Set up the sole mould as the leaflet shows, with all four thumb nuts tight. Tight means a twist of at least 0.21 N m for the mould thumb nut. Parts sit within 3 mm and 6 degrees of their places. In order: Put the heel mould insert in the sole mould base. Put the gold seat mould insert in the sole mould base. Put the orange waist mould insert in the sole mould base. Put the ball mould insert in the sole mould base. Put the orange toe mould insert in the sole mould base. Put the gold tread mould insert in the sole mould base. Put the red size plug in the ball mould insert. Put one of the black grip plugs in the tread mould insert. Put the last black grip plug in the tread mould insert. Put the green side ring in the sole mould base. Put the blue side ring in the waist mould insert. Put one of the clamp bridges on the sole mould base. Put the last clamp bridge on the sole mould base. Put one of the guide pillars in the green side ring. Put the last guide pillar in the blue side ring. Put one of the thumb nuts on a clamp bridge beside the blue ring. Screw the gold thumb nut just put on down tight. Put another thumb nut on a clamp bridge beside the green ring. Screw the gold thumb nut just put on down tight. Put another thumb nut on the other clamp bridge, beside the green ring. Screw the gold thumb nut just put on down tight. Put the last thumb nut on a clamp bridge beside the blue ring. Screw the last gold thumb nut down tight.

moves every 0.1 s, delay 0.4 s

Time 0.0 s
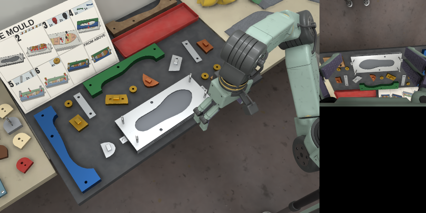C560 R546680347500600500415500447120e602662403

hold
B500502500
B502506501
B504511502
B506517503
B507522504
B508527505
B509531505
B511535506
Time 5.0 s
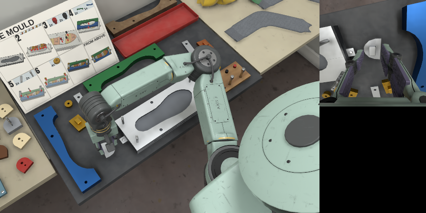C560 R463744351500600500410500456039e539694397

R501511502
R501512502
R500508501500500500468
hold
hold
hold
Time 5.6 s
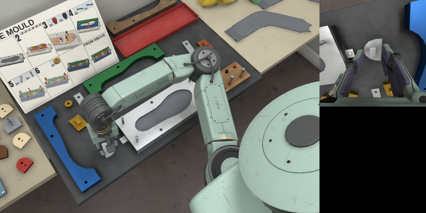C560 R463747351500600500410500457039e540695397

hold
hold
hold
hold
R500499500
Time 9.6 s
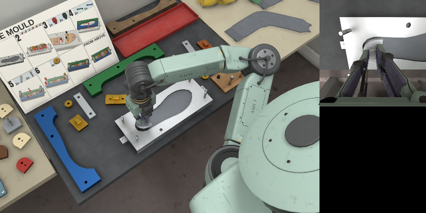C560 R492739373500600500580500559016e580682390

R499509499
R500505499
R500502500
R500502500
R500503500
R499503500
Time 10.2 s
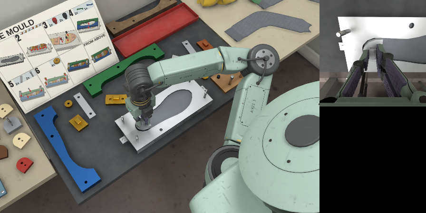C560 R491741372500600500580500560016e580683391

R498503499
R498503499
hold
hold
R500501500500500500517
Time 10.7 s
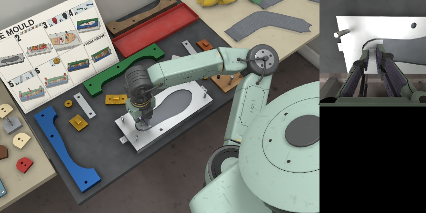C560 R491743372500600500580500560016e580684391

hold
hold
hold
hold
hold
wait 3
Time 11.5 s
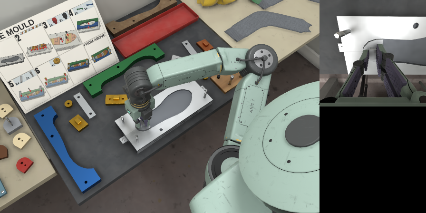C560 R491744372500600500580500560018e579684391

hold
R500490499
R499479499
R493471500
R483469501500499500506
R465477503500497500500
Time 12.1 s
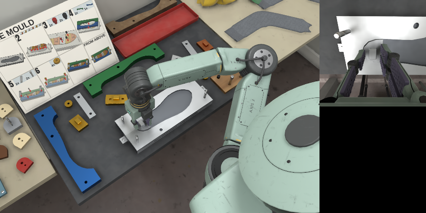C560 R491744372500600500580500560033e579684391

R449487504500496500500e444507512
R440497503500495500500e435515512
R437504503500495500500e435510505
R439509503501495500500
R440514503501495501500
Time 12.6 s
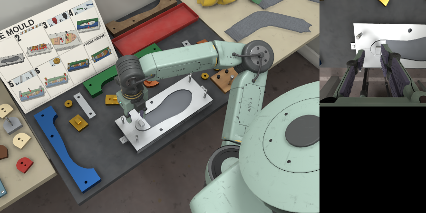C560 R486731372500600500580500560036e571678391

R446519504501496501500
R453521504500496501500
R464521502500497501500
R473521501501498502500
R484518501
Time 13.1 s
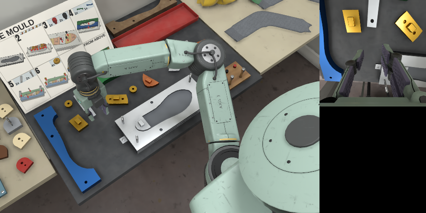C560 R451733375501600500573499568039e538683394

R493513501501499501500
R498507500
R499503500
hold
hold
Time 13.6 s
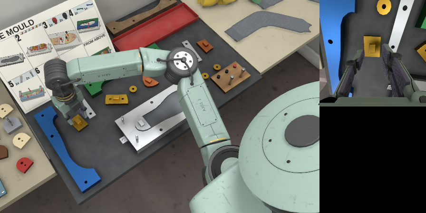C560 R433742376500600500570500572039e522689391

R501507500
R501513499
R501513499
R501508500499500500468
hold
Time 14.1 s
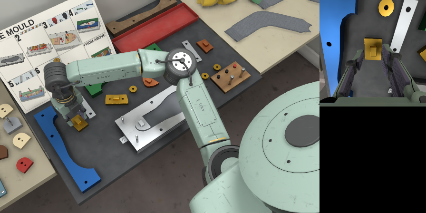C560 R432745377500600500569500572039e521690391

R500501500500500500500
hold
hold
hold
hold
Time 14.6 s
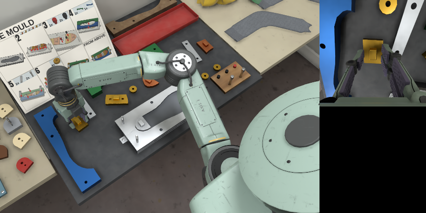C560 R433750376500600500569500572038e522692392

hold
R500499500
R500494500
R500487500
R500480500
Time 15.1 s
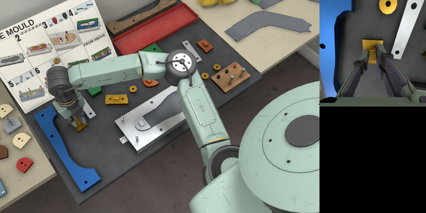C560 R433750376500600500569500572016e522692392

R500477500
R499479501
R500485500
R500492500
hold
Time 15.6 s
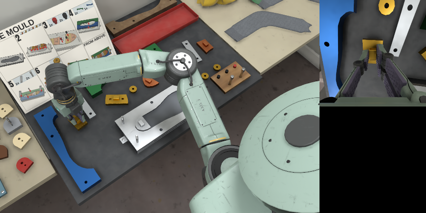C560 R433745376500600500569500572016e522690391

hold
hold
R506491501500501500500
R514483501
R528477502500502500500
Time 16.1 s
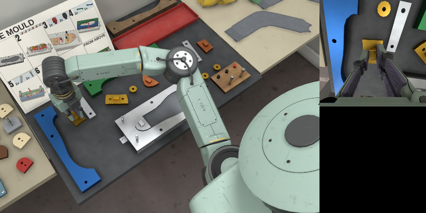C560 R432739377500600500569500572016e521687390

R543477502500503500500
R553480503500504500500e549493510
R560484502500504499500e555495508
R561489502499504499500e557495504
R563492503499505499500
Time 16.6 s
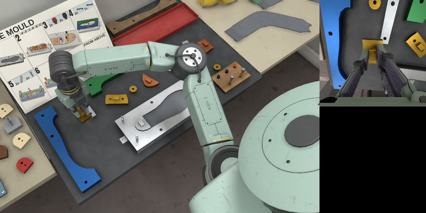C560 R441732377500600500571500570016e527684391

R562496504499505499500
R561501504499504499500
R556509504499504499500
R549516503500504499500
R536523502
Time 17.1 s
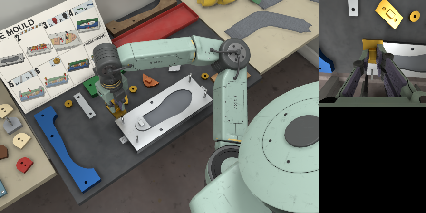C560 R473726378499600501577500564016e558680394

R522525502500501499500
R511521501
R504513500
R501507499
hold
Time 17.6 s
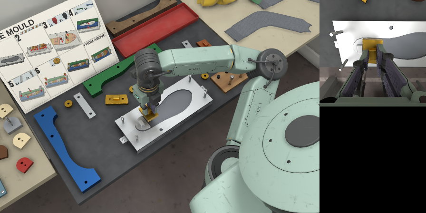C560 R498734379499600501580500560016e586686389

hold
hold
R501503500499500500500e500507502
R501507500
R500507500
R499504500
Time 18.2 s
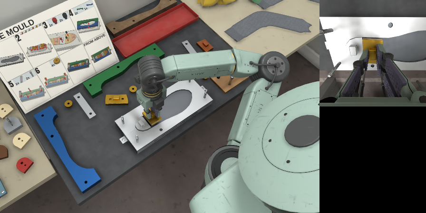C560 R500739379500600500580500559016e589690389

R500502500
R500502500
R500502500
R499503499
R499503499
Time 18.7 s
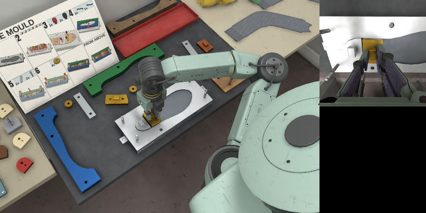C560 R500742379500600499580500559016e589692390

R498502499
hold
hold
R500499500
hold
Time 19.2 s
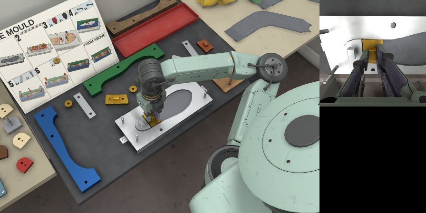C560 R500744379500600500580500559016e589693390

R500500500500501500517
hold
hold
hold
hold
hold
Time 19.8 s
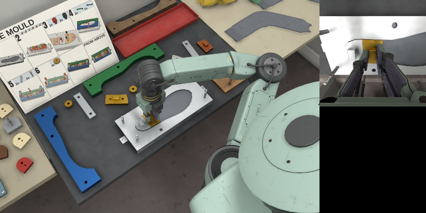C560 R500744378500600499581500559019e588693390

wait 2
R500490500
R501479502
R504473508
R509474516500500500506
R518478532
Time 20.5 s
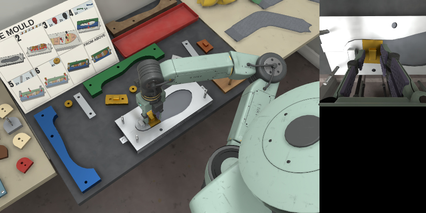C560 R500744378500600499581500559033e588693390

R526484546e525492485
R529492554e525492484
R530496557
R531499558
R531502555e512495491
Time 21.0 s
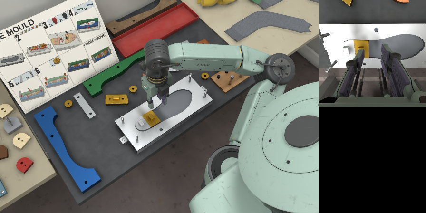C560 R506731389500600499581500559039e593689387

R532504555501501500500e509491491
R534505556e506500496
R534507556e502509502
R534509556
R532510556
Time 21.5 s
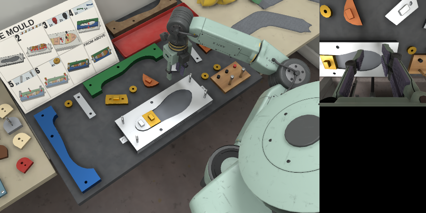C560 R521730416500600498581501559039e602688381

R531513557
R529516553
R527516547502501499500
R524517540
R518517531
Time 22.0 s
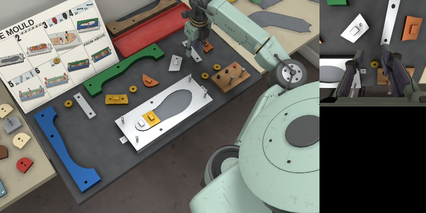C560 R542734448499600498581502558039e602691382

R511514518
R505511509
R501507504
hold
hold
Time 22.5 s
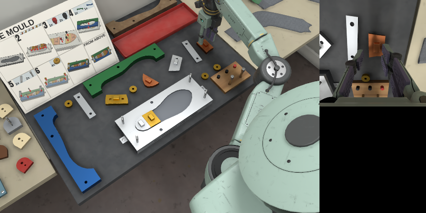C560 R555742468500600499582501557039e593696389

R500500500
R500501500
R500507500
R500512499
R500512499
R500509500500500501468
